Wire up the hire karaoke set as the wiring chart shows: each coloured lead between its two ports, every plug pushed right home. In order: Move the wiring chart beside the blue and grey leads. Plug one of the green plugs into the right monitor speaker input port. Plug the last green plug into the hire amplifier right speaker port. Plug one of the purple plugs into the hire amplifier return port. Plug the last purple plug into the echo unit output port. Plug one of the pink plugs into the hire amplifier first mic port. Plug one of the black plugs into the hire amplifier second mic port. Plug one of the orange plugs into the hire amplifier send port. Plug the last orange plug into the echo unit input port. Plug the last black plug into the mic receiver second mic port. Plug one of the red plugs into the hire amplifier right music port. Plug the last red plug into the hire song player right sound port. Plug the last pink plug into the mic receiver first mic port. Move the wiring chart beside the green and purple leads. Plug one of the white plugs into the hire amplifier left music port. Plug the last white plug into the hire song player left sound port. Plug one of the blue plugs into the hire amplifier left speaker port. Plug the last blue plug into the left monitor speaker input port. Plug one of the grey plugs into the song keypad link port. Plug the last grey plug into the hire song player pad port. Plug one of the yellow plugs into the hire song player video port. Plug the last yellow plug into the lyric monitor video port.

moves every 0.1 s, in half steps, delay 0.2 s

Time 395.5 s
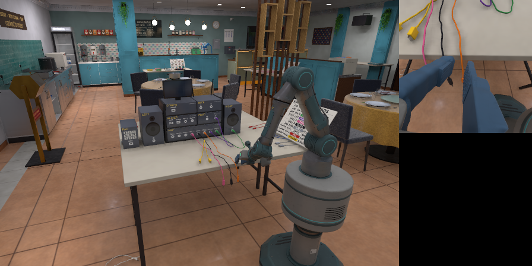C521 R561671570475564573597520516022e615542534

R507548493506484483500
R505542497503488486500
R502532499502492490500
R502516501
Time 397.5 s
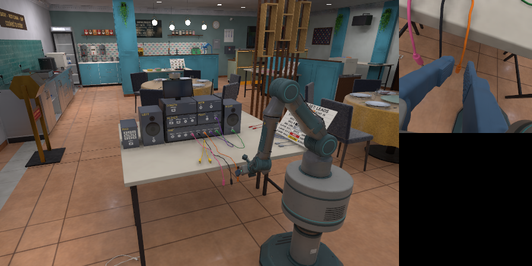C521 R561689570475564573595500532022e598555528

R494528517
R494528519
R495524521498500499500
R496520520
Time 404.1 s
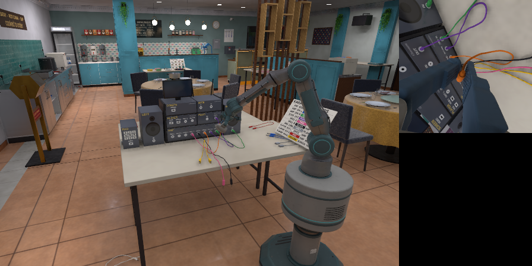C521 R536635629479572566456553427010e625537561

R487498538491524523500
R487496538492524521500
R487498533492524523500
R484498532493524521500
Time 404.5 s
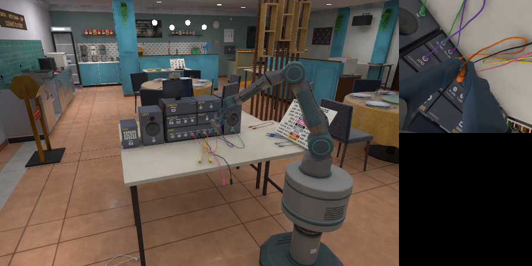C521 R532636637480574565436540435010e621539565

R485498534492524523500
R485498535492526523500
R487496534492526522500
R486498534492524520500
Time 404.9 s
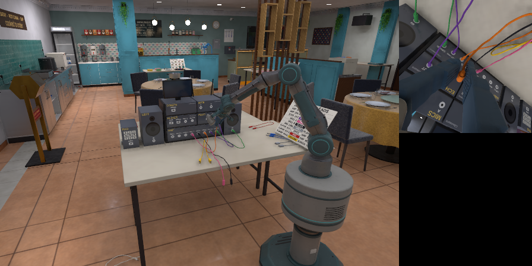C521 R529636645480575564420525446010e617542569

R487500538492522519500
R487504544492520519500
R486510549497516514500
R485518557498510510500
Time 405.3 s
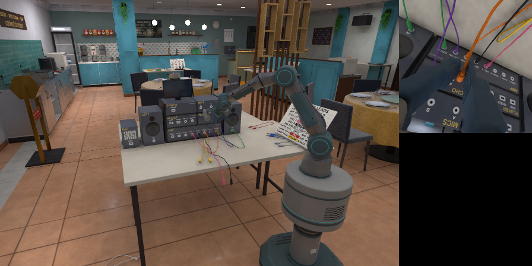C521 R525636653480576562409509461010e614545574

R479522563
R478524566
R479520559
R485514550
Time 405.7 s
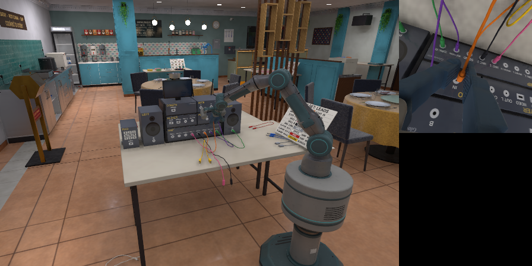C521 R521640665480576561405501468010e609550581

R493506527
R499500508
hold
hold
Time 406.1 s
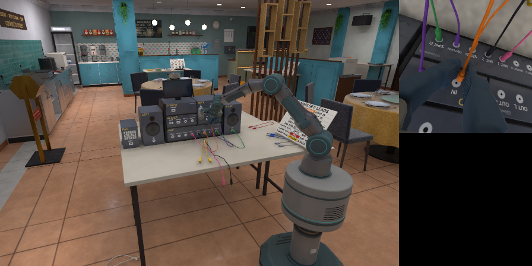C521 R517645675480576561405501468010e604557587

hold
hold
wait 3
R499500508
R496502518
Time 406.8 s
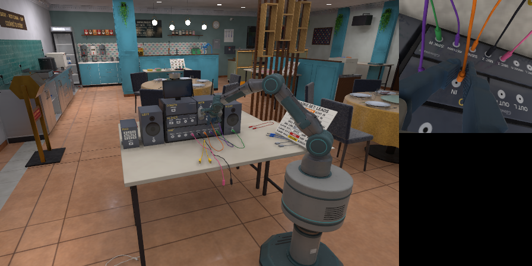C521 R517644675480576562405501468010e604557587

R497502514
hold
R503494497
hold
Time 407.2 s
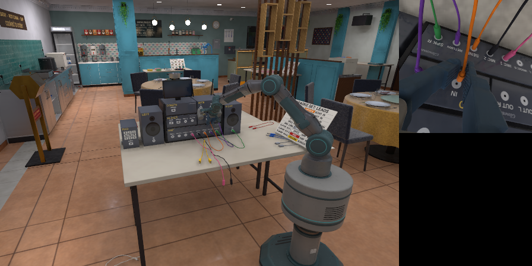C521 R517646678480576561405501468010e603559589

hold
R501494503500504500500
R500492506
R500490506502504501500
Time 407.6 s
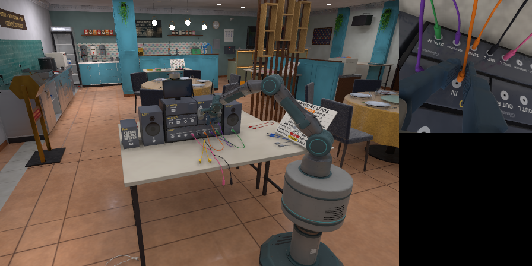C521 R517645678480576562405501468010e603559589

R502492507501504503500
R501494504
R501496504
hold
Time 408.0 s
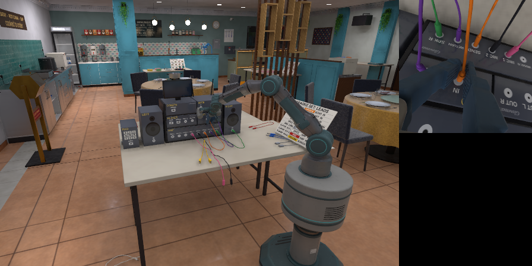C521 R516644680481576563404500471010e602559589

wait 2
R502498499
R502500501
R501500502
R501498502
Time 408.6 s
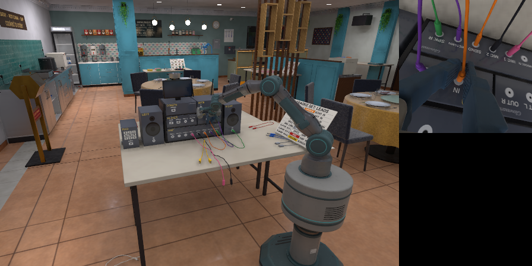C521 R516644680481576563404500471010e602560590

R501498504
R500498506
R501498504
hold
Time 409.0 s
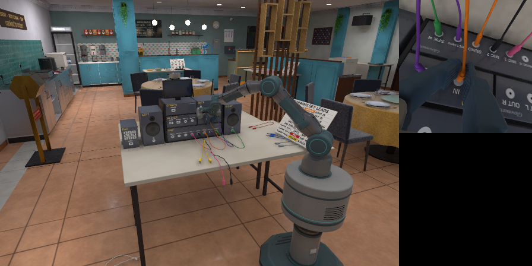C521 R516644681481576563404500471010e602561590

hold
R501498502
R500500506
R500500508
R500500506
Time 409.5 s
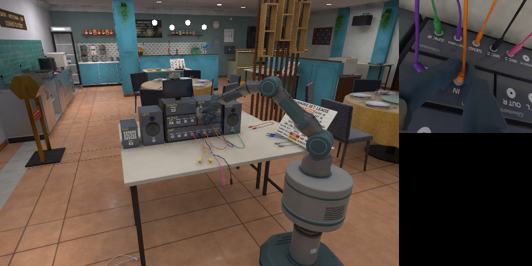C521 R516644681481576563404500471010e601561591

R500498506
R500498508
R499498510
R498500512
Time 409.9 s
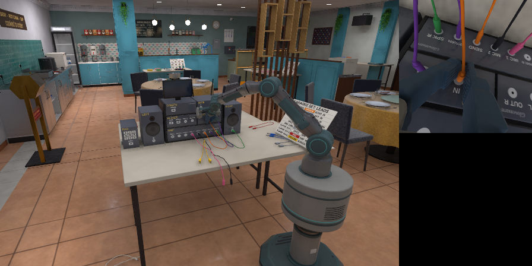C521 R515644682481576563404500471010e601562591

R498500514
R498500512
hold
hold
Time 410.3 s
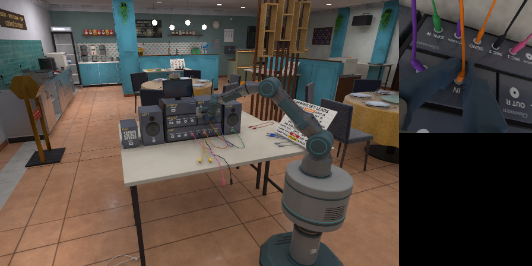C521 R515644684481576563404500471010e600563592

hold
R501500504
R502498501
R503498497
R506498495
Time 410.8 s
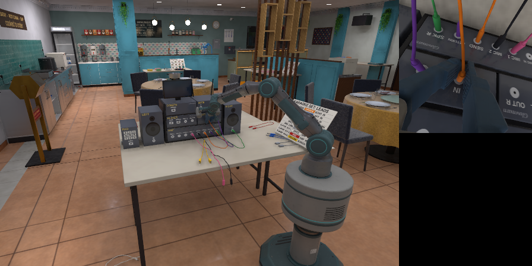C521 R515644684481576563404500471010e600563592

hold
hold
R506498495500500500514
R506498495500500500508
hold
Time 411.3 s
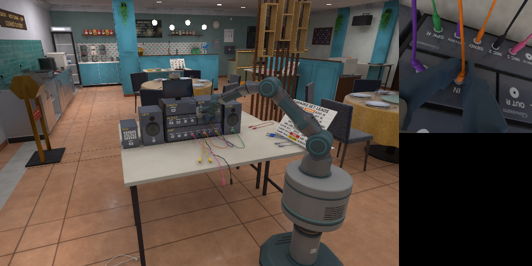C521 R515644684481576563404500471010e601562592

R503498497
hold
hold
hold
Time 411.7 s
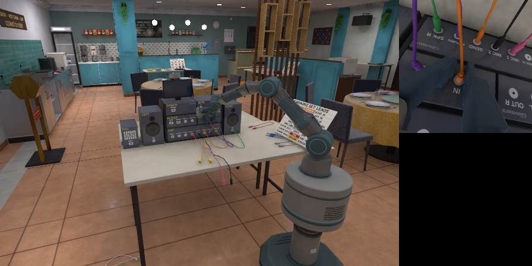C521 R515645683481576563404500471018e601562592

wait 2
R502492492
R504488487
R507480479
R508476475
R505482483
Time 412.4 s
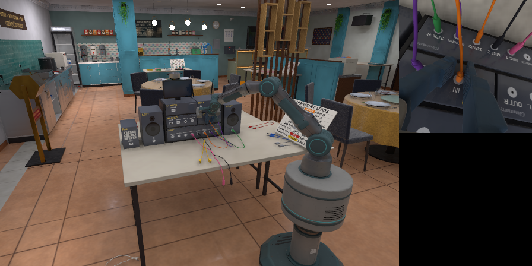C521 R515644682481576563404500471018e601561591

R502492492
hold
R503496499
R504494495
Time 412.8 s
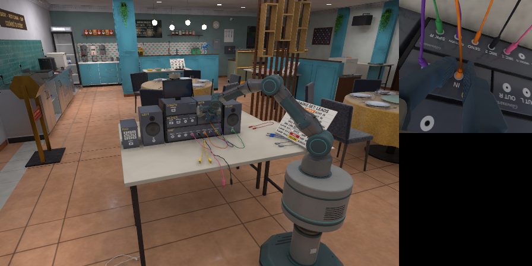C521 R516641679481576563404500471018e603559589

R507480485
R511466470501500498500
R519458452502494494500
R526464439505486491500
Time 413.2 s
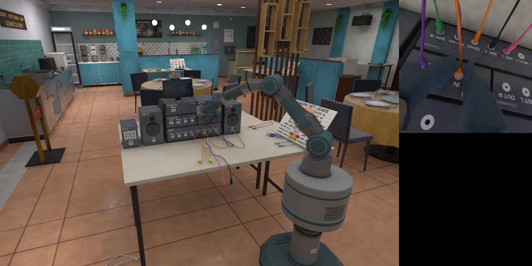C521 R516640678481576563404500471018e603558588

R529472432507480486500
R526480428508476482500
R522488432508474480500
R520492437509474479500
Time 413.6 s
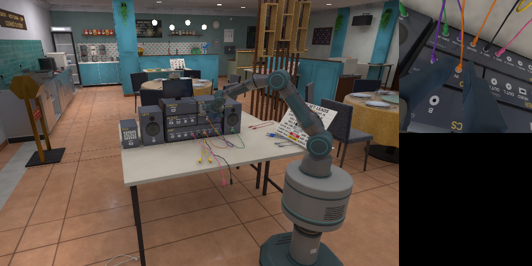C521 R521633666480575564408507462018e610549580

R520498439508474478500
R520502442508476477500
R519502445507476478500
R516500450509476479500
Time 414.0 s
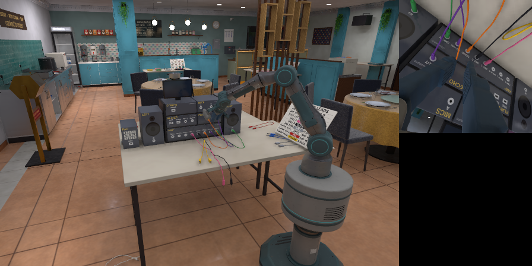C521 R525632653479573564419523447018e615544573

R515500451508474479500
R516502450509474478500
R516502448508476477500
R517502447508476477506
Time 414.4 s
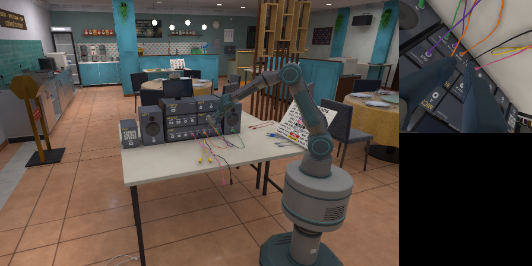C521 R528633642478572566435539435018e619540567

R516502447507476478500
R515502447509476478500
R515504448510474477500
R518504449509474478500
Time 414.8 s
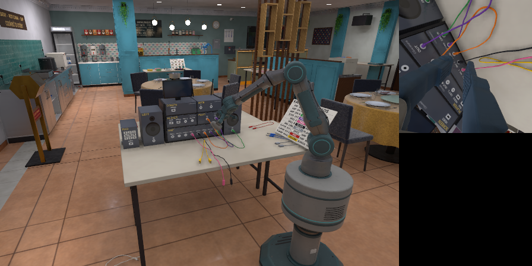C521 R531634631478572566455553428023e622538562

R519500448508476478500
R520498447508476478500
R518504448509476477500
R518508452508476477500
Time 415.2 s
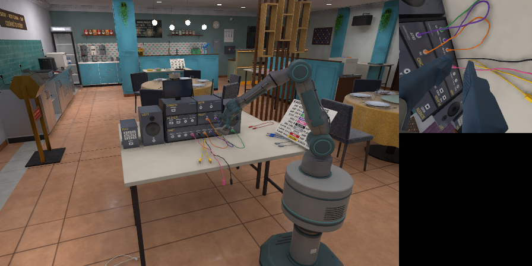C521 R534634621477570567479564426024e625536558

R516514454510476476500
R516518457509476475500
R516522459510476476500
R516520459508476478500
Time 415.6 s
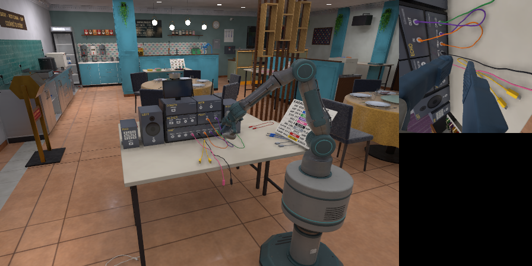C521 R537636611477570568503570429024e627535554

R514520456509478478500
R514520458510478476500
R513522459509476475500
R513520461510476476500
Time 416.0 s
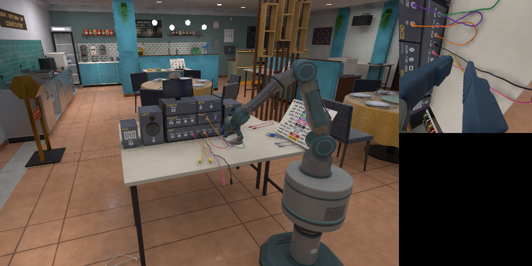C521 R540641602477569569527573437024e627535552

R515520462510478478500
R514520463509478477500
R514518463508476476500
R515518461510476477500
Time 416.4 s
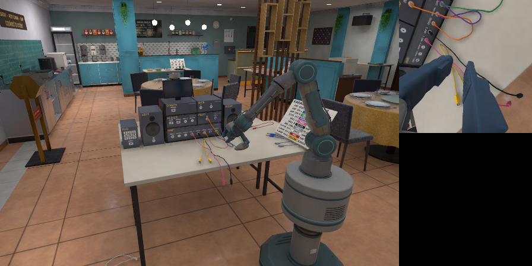C521 R542646594477568570550570449024e625536549

R517520458511476477500
R516520459510478476500
R516522460510478475500
R515522460509476475500
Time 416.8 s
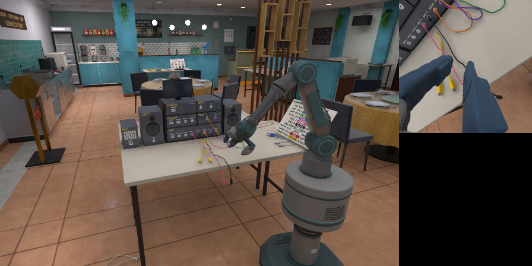C521 R545651586476566571569563465024e623537545

R514522461510476476500
R513520461510478478500
R511524462510478476500
R512530465508476476500
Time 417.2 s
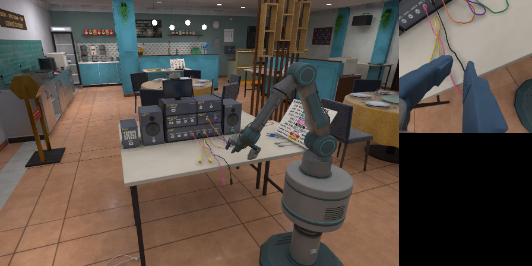C521 R548656577476565572584551482024e620538541

R513542469507476475500
R512552473509478476500
R509560477508478475500
R507564480507478474500
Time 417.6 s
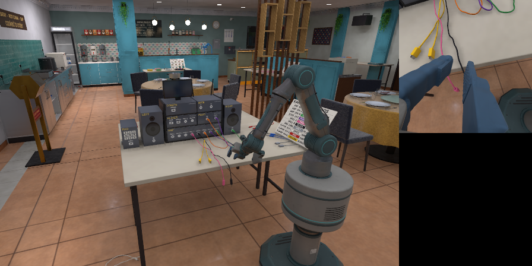C521 R550662570475565572593536501024e616541536

R508566483507478475500
R507568484507478476500
R509562486507480478500
R507556489506484481500
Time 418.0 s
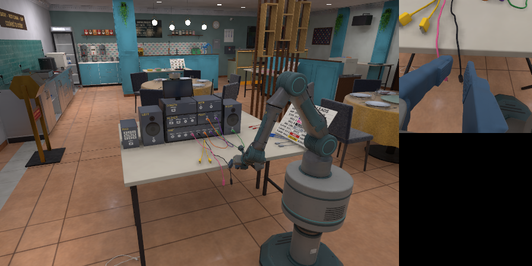C521 R551676566475564572597517518024e605549530

R505544493503488486500
R502532499502492490500
R502516501
hold
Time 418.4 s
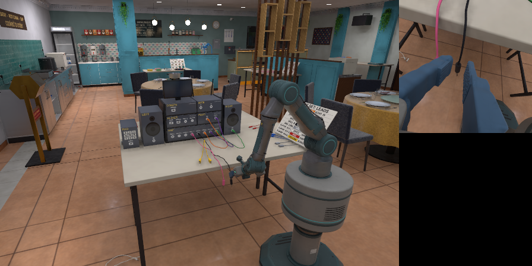C521 R552689563476564573595502530024e596557526

hold
R502498501
hold
R500504506500498500500
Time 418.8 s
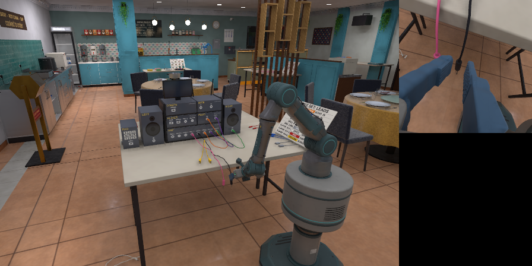C521 R552691563476564573595500532024e595559525

R499512510
R495520515
R492526518
R490528522
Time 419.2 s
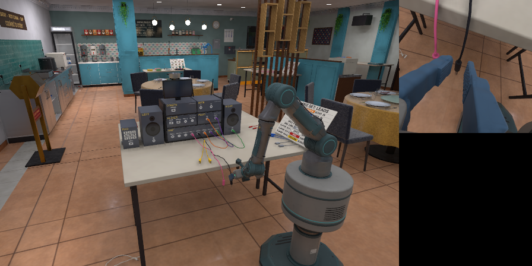C521 R552693565475564572595500532024e593560526

R492526525
R492522525
R494518523
R494512517
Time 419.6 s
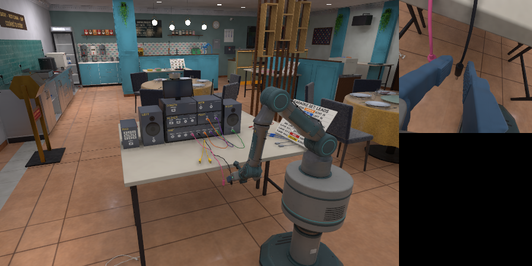C521 R549699570475564572595500532024e588565528

R498508512500500500496
R498504506
R496500501
R495496496
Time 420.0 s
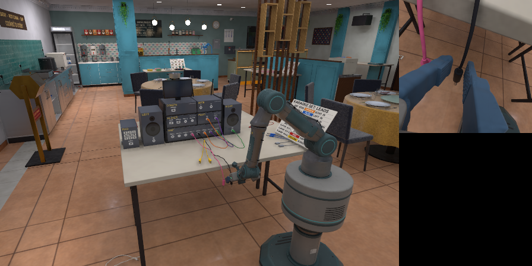C521 R548702573476564572595500532021e585568530

R497496497
hold
hold
R503498499499500502496
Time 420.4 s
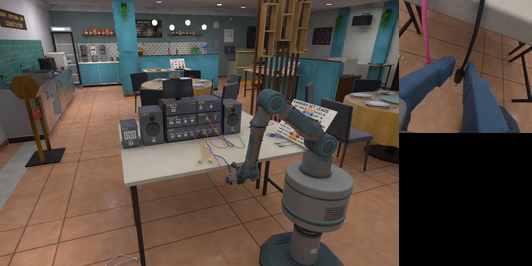C521 R547702573475564572595500532020e584568530

hold
hold
hold
R500498500500500500484
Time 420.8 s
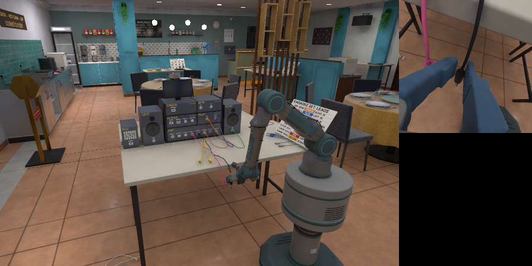C521 R547702573475564572595501532016e585568530

hold
hold
hold
hold
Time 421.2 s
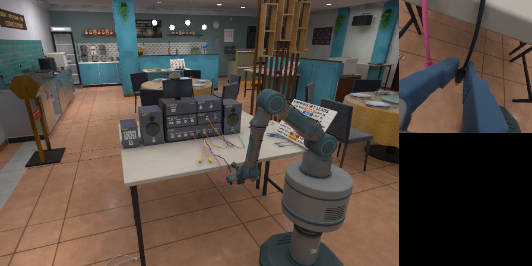C521 R547702573475565572595501532013e584568530

hold
R504480495
R505460491
R506440487
R506428487499504504500
R506424489497508508500
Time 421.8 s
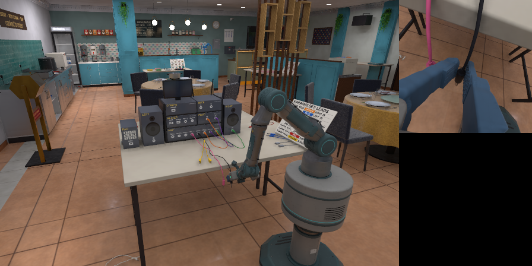C521 R547698572475565572595501532013e587565530

R504428493496512513500
R503432497495518519500
R504434499493520523500
R502434498492522523500
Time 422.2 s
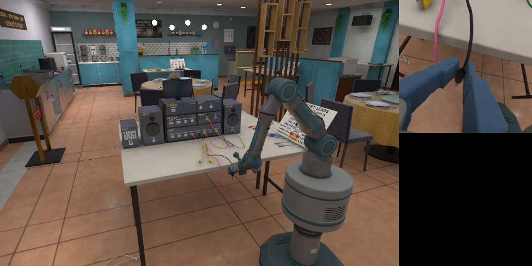C521 R548684570475565572596506528013e598554532

R500434498492522525500
R498436498494522526500
R500440502494522524500
R499444510491524523500
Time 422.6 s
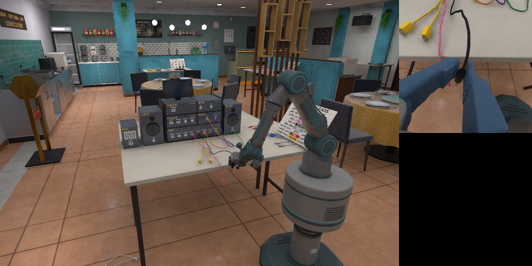C521 R548670569475565572596524512013e609545534

R498448521491524524500
R499454532493524525500
R499458539492522524500
R498458540491522524500
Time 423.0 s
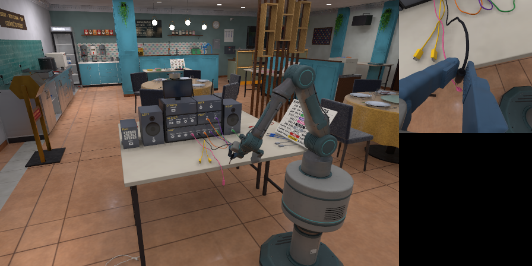C521 R548659571475565572591541494013e618540538

R496458540491524522500
R493460541491524524500
R492460543492522524500
R495460544491522524500
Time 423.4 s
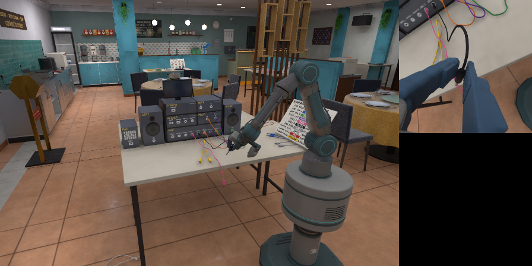C521 R547650580476566571580555476013e624536543

R494462541490524523500
R495462539492524524500
R494460540493522524500
R496462540491522524500
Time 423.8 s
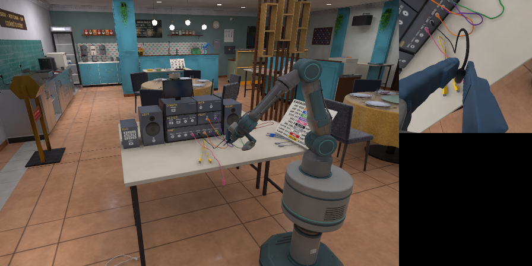C521 R545643589477567570564565459013e629534547

R496464539491524523500
R493462538490524523500
R491460540491524523500
R492458542492522523500
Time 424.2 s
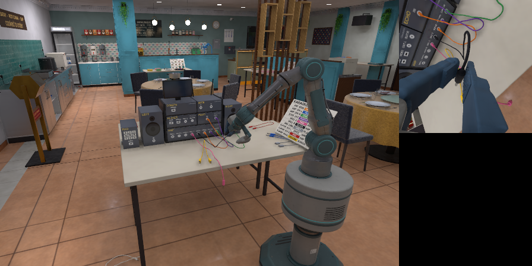C521 R544635597477568569544571445013e633533550

R495462541492522523500
R494462537492522525500
R494462537491524524500
R497464538491524522500
